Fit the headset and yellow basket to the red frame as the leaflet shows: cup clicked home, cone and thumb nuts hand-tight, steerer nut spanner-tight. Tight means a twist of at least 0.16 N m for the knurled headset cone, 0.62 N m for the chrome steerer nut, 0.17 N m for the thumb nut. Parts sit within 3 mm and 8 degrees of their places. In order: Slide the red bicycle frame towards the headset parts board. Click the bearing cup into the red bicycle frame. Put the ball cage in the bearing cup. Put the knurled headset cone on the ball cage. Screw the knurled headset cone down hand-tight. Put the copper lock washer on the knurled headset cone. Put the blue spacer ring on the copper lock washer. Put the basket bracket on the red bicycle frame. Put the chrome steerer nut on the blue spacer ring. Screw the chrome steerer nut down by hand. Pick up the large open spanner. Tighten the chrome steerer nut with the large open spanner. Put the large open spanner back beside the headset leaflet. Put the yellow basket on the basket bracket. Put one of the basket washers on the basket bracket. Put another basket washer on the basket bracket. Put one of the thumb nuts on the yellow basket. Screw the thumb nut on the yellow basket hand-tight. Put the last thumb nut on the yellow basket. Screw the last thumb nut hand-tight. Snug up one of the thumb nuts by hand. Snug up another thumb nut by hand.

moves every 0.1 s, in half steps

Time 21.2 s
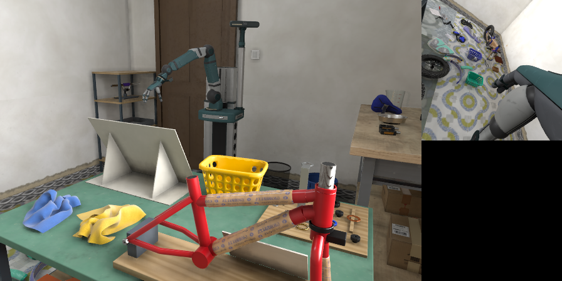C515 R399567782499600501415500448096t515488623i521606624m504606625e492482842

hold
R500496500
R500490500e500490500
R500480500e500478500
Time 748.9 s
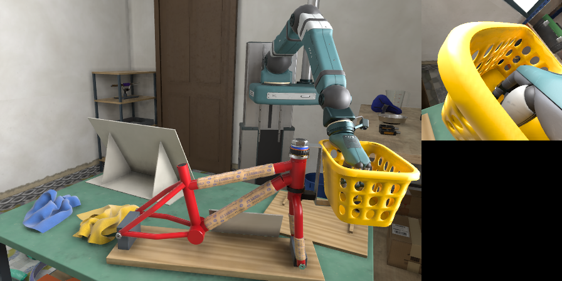C515 R583573423500600500505500400005t503533623i517561625m506544570e575465520

Rt512492501i498508500
hold
hold
hold
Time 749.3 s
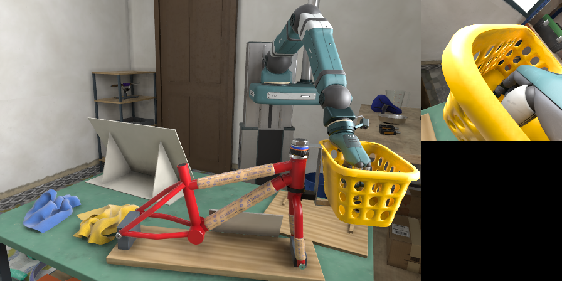C515 R583573423500600500505500400016t515525624i515569625m506544570e575465520

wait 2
Rm500500502
hold
Rm500500502
Rt500497500i500502500m500500502
Rm500500502
R500490500
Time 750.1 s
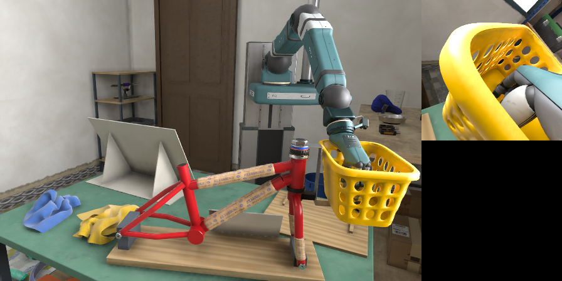C515 R583573423500600500505500400020t515523624i515571625m506544573e575465520

R500470500m500500501
R497456486
R495454466
R492462455500502500500
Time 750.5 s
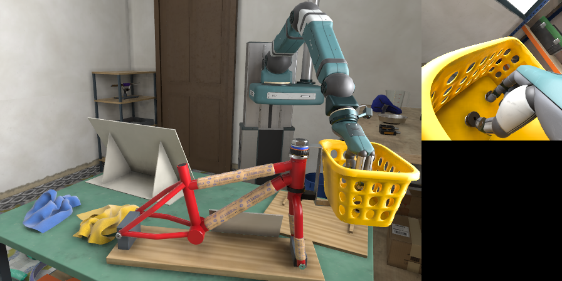C515 R582564419500600500504500400020t515522624i515571625m506544574e575463521

R492474455
R495484468
hold
R499498496
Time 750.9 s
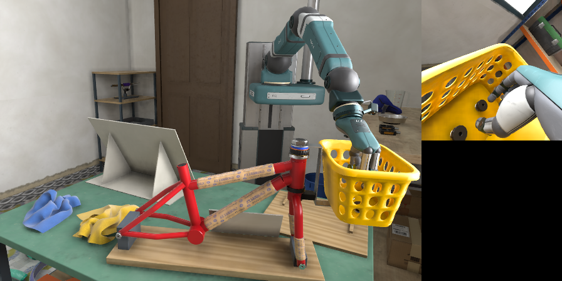C515 R582561413500600500504500400020t515522624i515571625m506544574e574467520

hold
R498500500
hold
hold
Rt500496501i500505501m500500504
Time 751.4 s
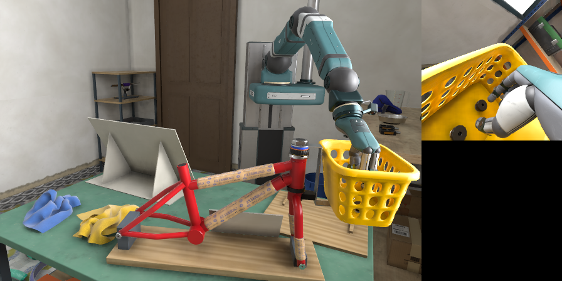C515 R581561413500600500504500400020t515522624i515571625m506544574e574467520

Rt500486502i502513502m499505523
Rt500474501i506527501m497528544
Rt501471498i507528498m498549544
Rt501478497i506518498m500556529
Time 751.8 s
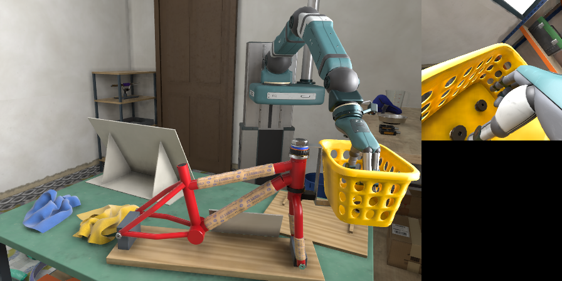C515 R581561413500600500504500400077t515496625i521600626m503577621e574467520

Ri504509497m502535509
Rm503519501
Rm502508500
Rm501505500
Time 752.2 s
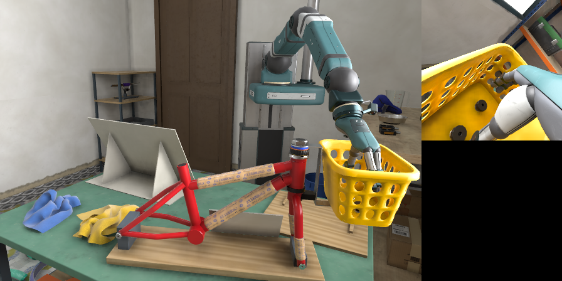C515 R581561413500600500504500400096t515488623i524605624m506605626e574467520

Rt500505501i500493501m500493499
Rt500511501i500483501m500489499
Rt500515501m500488500
Rt500513500i500487500m500487500
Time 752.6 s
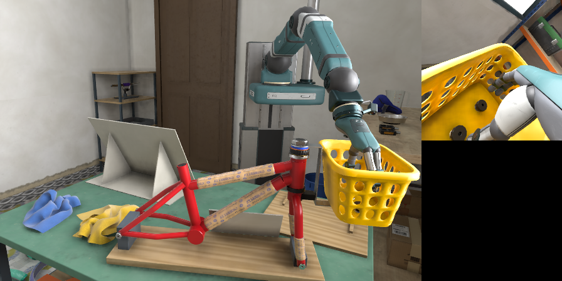C515 R581561413500600500504500400077t516500624i524590625m506594625e574467520

Rt500512500i500487500m500487500
Rt500513500i500487500m500488500
Rt500513500i500487500m500488500
Rt500511500i500495500m500488500
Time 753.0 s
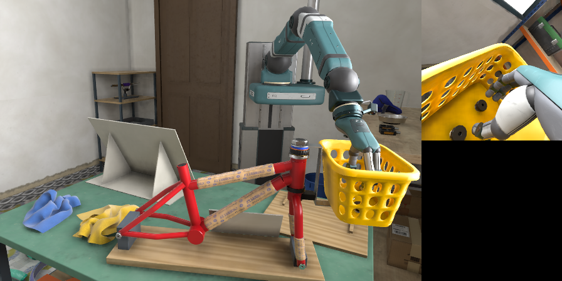C515 R581561413500600500504500400047t515515624i524575625m506579625e574467520

Rt500510500i500496500m500490500
Rt500502500i500497500m500495500
Rt500503500m500498500
Ri500499500m500499500
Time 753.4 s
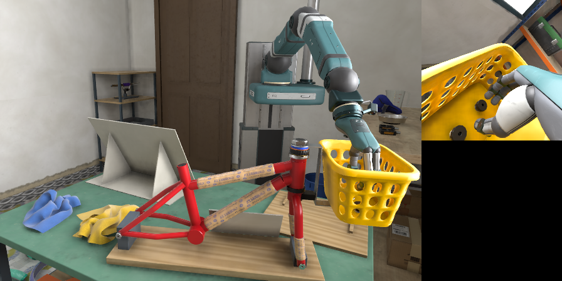C515 R581561413500600500504500400036t516521624i524571625m506571625e574467520

Rt500508499i500497500m500496499
Rt500502500i500499500m500499500
Rt500507498i500496499m500496499
Rt500498500i500501500m500502500
hold
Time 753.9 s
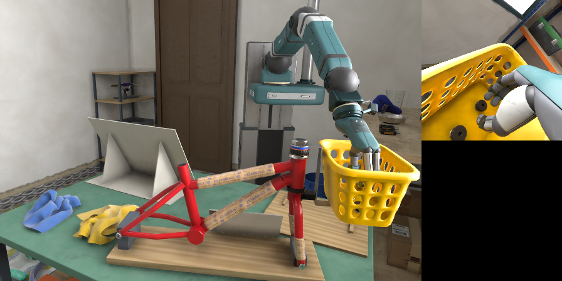C515 R581561413500600500504500400028t516526624i524569625m506569624e574467520

Rm500503501
Rm500501501
R500500502
R502506510503496504500
R504512520504488507500
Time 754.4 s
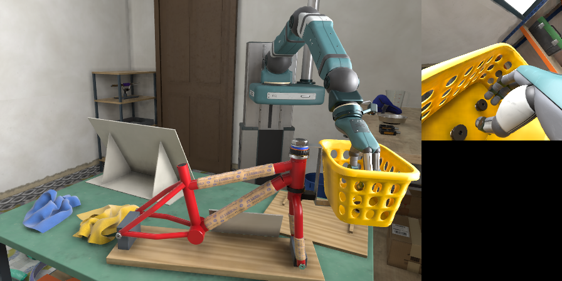C515 R581561414500600500504500400033t515523624i524571625m506571625e574466520

R509516531502482512500
R510520539503480514500
R508528537505480513500
R506534529504482511500
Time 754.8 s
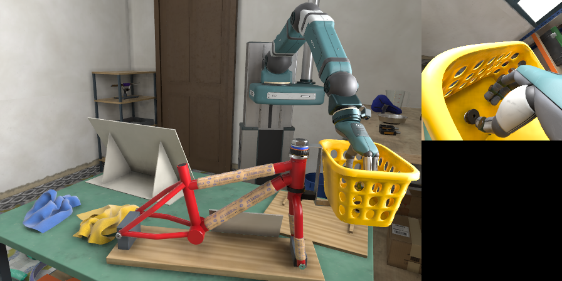C515 R583566421490599502518504402033t515523624i524571625m506571625e576463521

R504538518
R502536508
R500522502
hold
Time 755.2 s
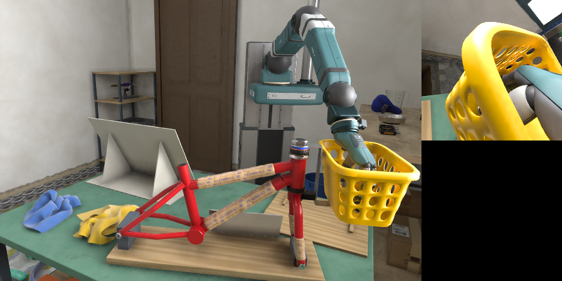C515 R583573424487599503522505403033t515523624i524571625m506571625e576466520

R500500500
Rt500504500i500496500m500495500
hold
Rt500504500i500496500m500495500
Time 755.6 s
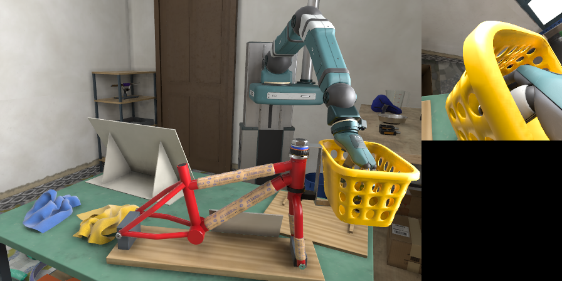C515 R583573423487599503522505403026t516526624i524567625m506567626e576466520

Rt500503500i500496500m500494499
Rt500503500i500496500m500495500
Rt499503500i500496500m500495500
Rt499503500i500496500m500501500
Rt499500500i499500500m500499499
Rt501511497i499495498m500493497
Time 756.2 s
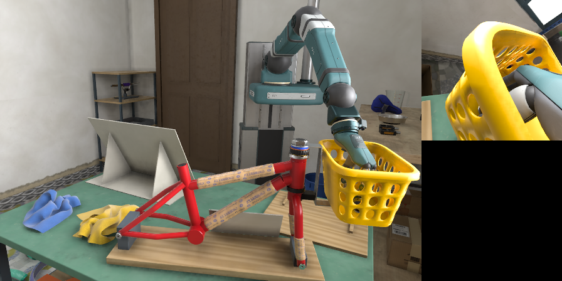C515 R583573423487599503522505403020t515529624i524564626m506564625e576466520

Rt502522493i498490497m499487495
Rt502521493i499490497m499489496
Ri499490497m499489496
Rt503520493
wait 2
R498498500501506496500t503523492i498489496m500488495
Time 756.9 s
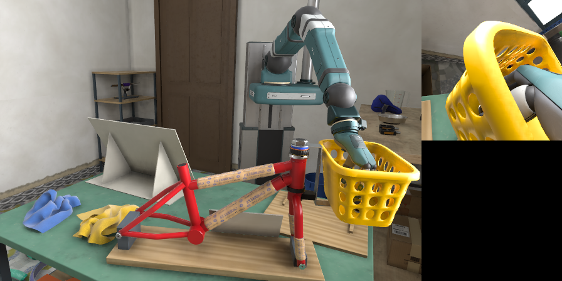C515 R583573424487599503522505403016t515531624i524562625m505562625e576466520

R498498498502514491500t504525490i498487496m500486494
R498500498502518489500t504528488i497486495m500485493
R498500498502518489500
R496498501502518489500t506528488
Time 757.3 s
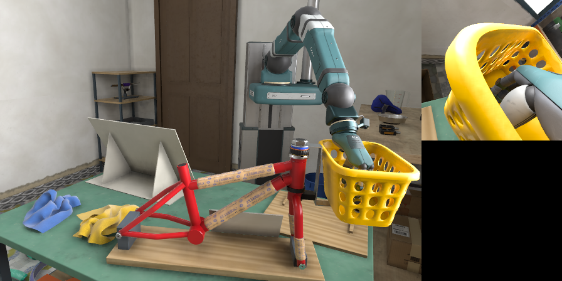C515 R583573423496600505511505401015t513531624i523562625m506562625e576466520

R496498501502518489500
R496500501502518489500
R496500501499518488500
R496500501499518488500
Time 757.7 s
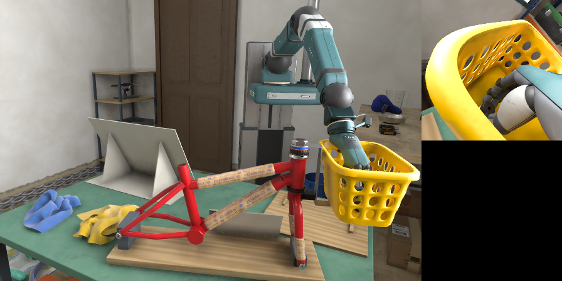C515 R583573423504600505498505400015t512531623i523561625m507562625e575466520

R496500501499518488500
R496500501499518488500t510528489
R496500501499518488500
hold
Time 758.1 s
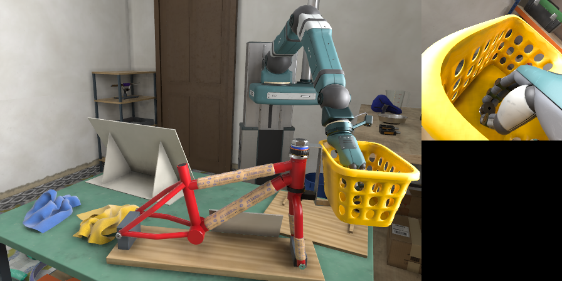C515 R583573423513599503487505401016t512531624i523561625m507563625e574465520

Rt511529488m499483492
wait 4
Rt503522492i499492497m498487495
Rt501508498i500497499m499496499
Rt500499500i500501500m500501500
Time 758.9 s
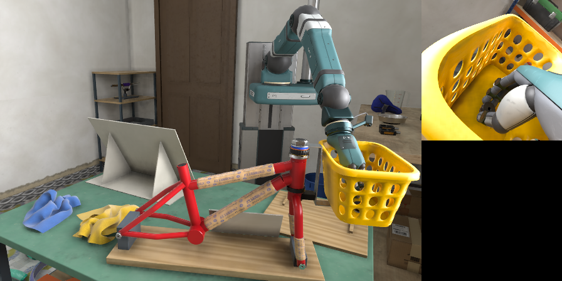C515 R583573423513599503486505401016t517531624i524560625m508563625e574465520

Rt500497500i499503500m501503500
Rt500495500i500505500m501505500
Rt499491500i500510500m500509500
Ri500511500m499508500
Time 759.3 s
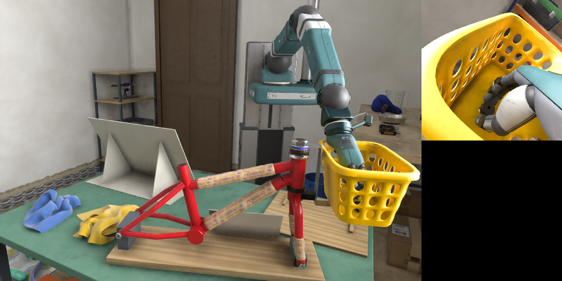C515 R583573423513599504486505401030t517524624i523568625m508570625e574465520

Rt499495500i500507500m498504500
Rt499499500i500502500
hold
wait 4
R500498500500496502500
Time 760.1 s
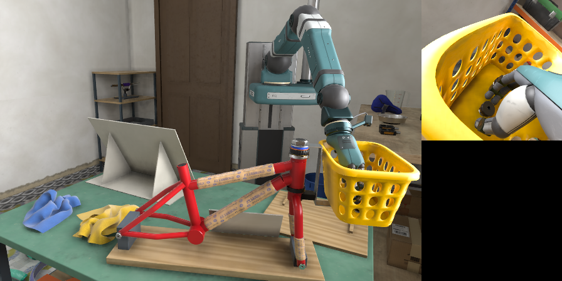C515 R583573423513599504486505401036t515522624i523572625m506572625e574465520

R500498500499490506500i500501500
R502500500500482510500t500505499i500499500m500498499
R504500501499478515500t499500500i500502500m500499500
R504500499499476516500t500503500i500499500m500498500
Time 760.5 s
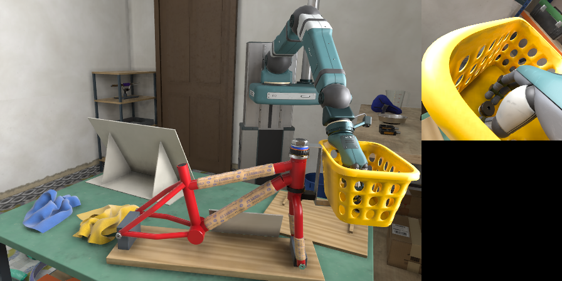C515 R583573423505600504497505400033t515524624i523572625m506571625e575465520

R502500500499476516500t500499501m500500501
R502500502499476516500t500502500i500499500m500499500
R504500501499476516500t500499500i500499500m500501500
R504498501499476516500t500499500
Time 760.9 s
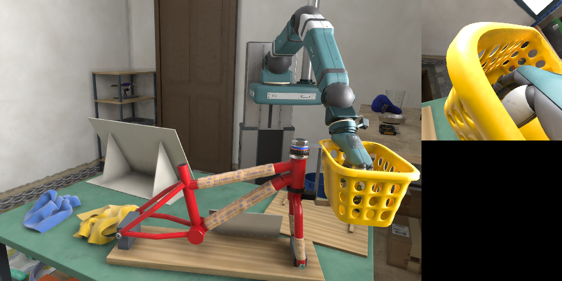C515 R583573424493600504514505401032t515524624i523572625m506571625e576466520

R502500500499478515500t500499500i500502500m500501500
R502500500501482512500i500499500
R502500502500486508500m500499500
hold
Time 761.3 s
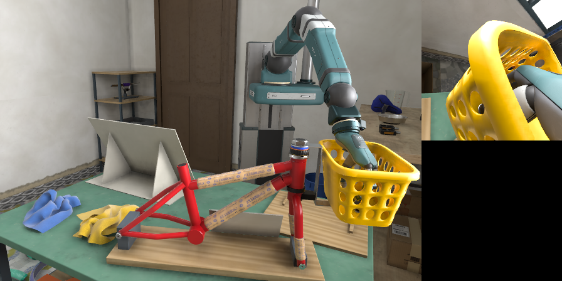C515 R583573423484599502527506404033t515523624i523571625m506571625e576466520

R500500500
hold
Rt500504500i501497500m500495500
hold
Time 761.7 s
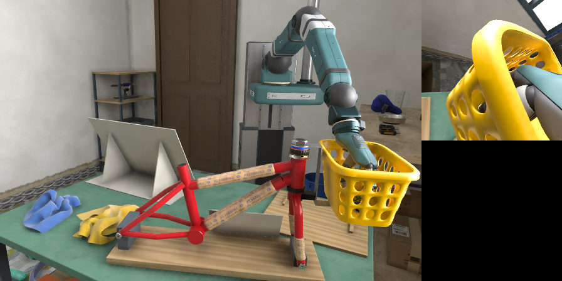C515 R583573423483599501528506404031t515524624i524570625m506570625e576466520

Rt500504500m500495500
Rt500504500i500497500m500495500
Ri500497500m500495500
Rt500503500i500497500m500495500
Rt500499500i500497500m500500499
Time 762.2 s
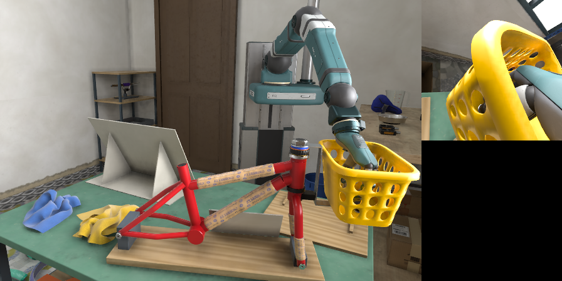C515 R583573423483599501528506404021t515528624i524564625m507564626e576466520

Ri500497500m500501499
Ri500497500
Ri500496500
Rt500506499i499499500m500497499
Rt501516496i498495498m499493498
Rt501515496
Rt502515495i499493497m500493497
Rt502517494i499491497m500492496
Rt502519494m500491496
hold
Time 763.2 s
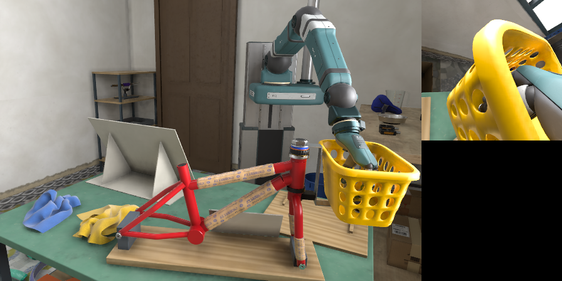C515 R583573423483599501528506404016t515531624i524562624m506562624e576466520

R498498500502504498500m500491497
R498498498503510493500
R498498498502516491500
R498498498502518489500i498491497m499490496
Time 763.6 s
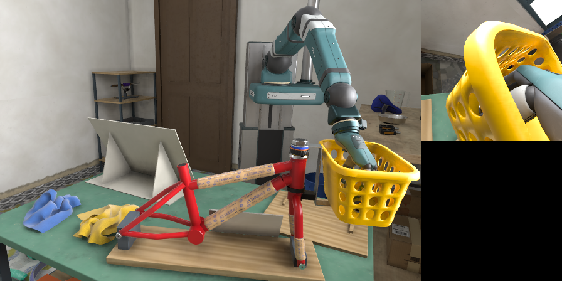C515 R583573423487599504522506403016t514531624i524562624m507563625e576466520

R496498499502518489500t504522492i498490497m499489495
R496498499502518489500t505525490i498488496m499487494
R496498499502518489500t506528489i498487496m499486494
R496498499502518489500
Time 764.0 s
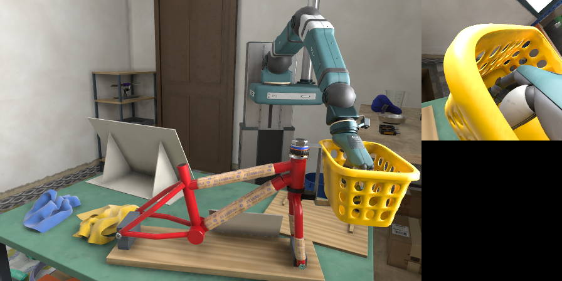C515 R583573423496600506510506401015t513531624i524561625m506562624e575466520

R496498501500518490500
R496500501500518490500
R496500501500518490500
R496500501500518490500
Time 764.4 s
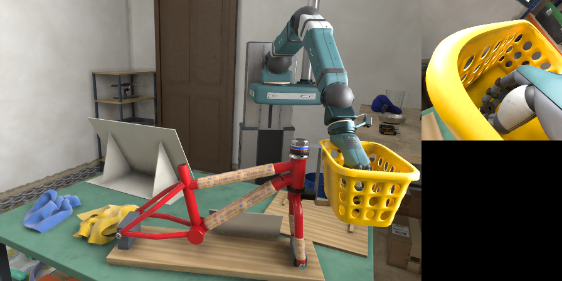C515 R583573423504600506498506400015t511532624i525561625m505562624e575466520

R494500501500518490500t510528488
R494500501500518490500
R496500501499518488500
R496500501499518488500t512527489i497488495
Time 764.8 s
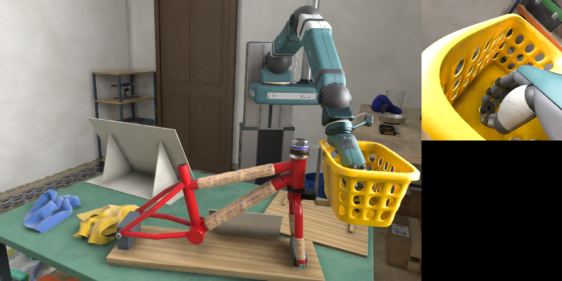C515 R583573423513599504486506401015t510532623i525561625m505563625e574466520

R496500501498514490500
hold
hold
R498500500502502500500
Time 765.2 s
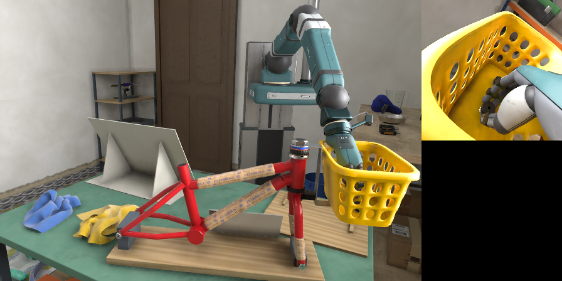C515 R583573423517599502481506402015t511532623i524561625m505563625e574465520

Rt512528489i497487495
Rt506515496i498494498m500492497
Rt499500500i501500500m500499500
R496500501t495497500i501503500m500502500
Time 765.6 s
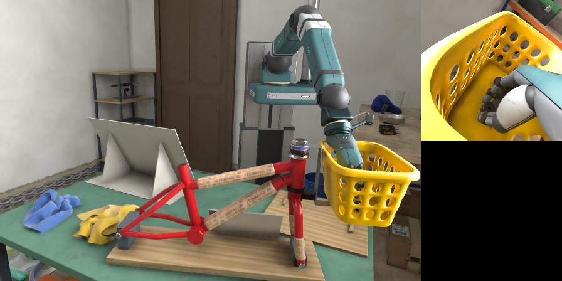C515 R583573423517599503481506402016t515531624i524561625m505563625e574465520

Rt496496499i501505500m500504500
Rt498491499i500510500m500509500
Rt501491500i499509500m500509500
Rt502494501m501505501
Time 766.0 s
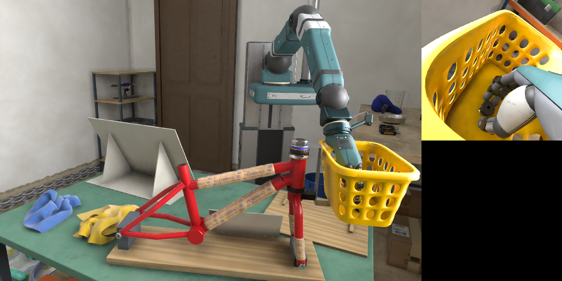C515 R583573424517598503480507402032t512523623i525569625m505571625e574465520

Rt503498501
Rm501499500
Rt501501500i500500501
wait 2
R500480500
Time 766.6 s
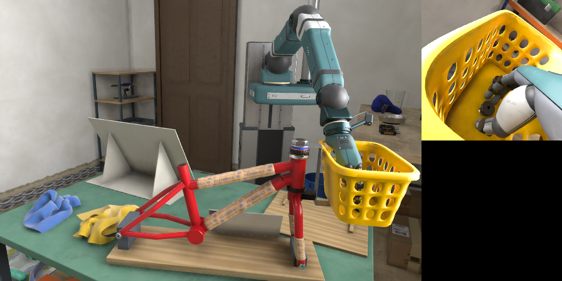C515 R583573424517598503480507402036t515521624i524572626m507572625e574465520

R500462498500498500500
R499460488499492506500
R500472480498484511500
R498486472497478515500
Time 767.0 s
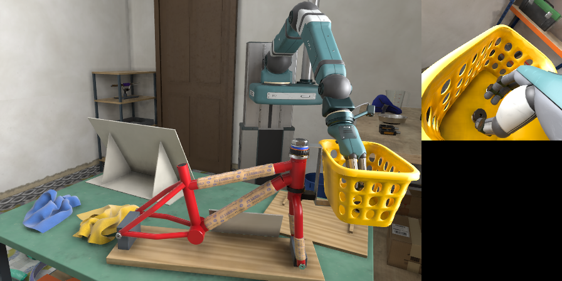C515 R583566421513599503486505401035t515521624i524572626m507572625e574463521

R498496470497476517500
R499500467497474517500
R499500467497474517500t501501500i500499500
R500500469497476517500m500499500
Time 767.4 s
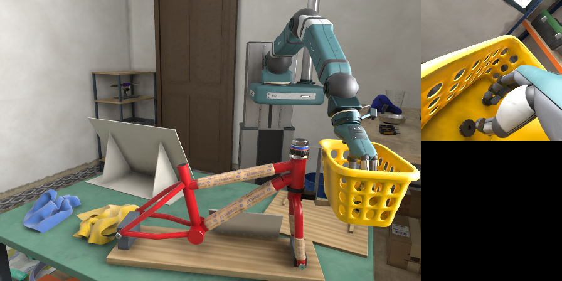C515 R582566415500600503503503400035t515522624i524572626m507572625e574469519

R498502470497476517500t500501500
R498502470497476517500
R498502472497478515500t500501500i500499500
R499500478497482513500i500500499
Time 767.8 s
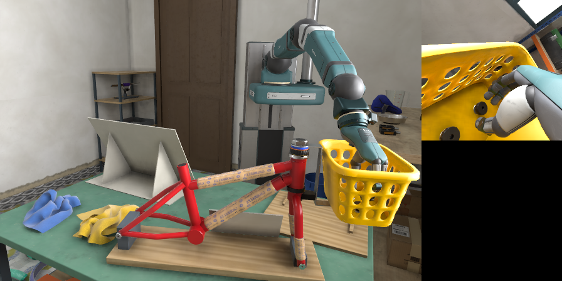C515 R581566408488599501520503402034t515522624i524571626m507571625e575477516

R499500486498486509500
R500500492
R499500496498498502500
hold
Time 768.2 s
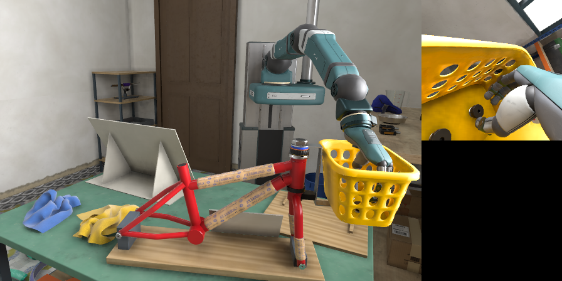C515 R581566406483599499526503403033t515523624i524571625m507571625e575480516

R500500502500500500500
R500502502
R500514500
R500526498
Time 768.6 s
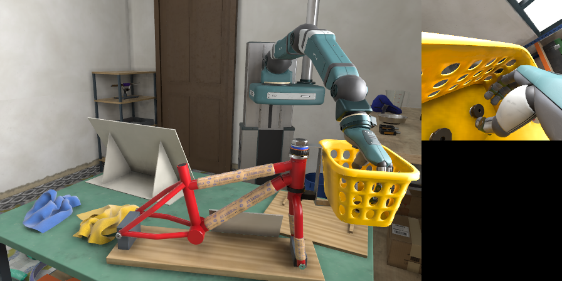C515 R581567406483599499526503404033t515523624i524571625m507571625e575480516

R500534500
R500532500
R500518500
R500506500
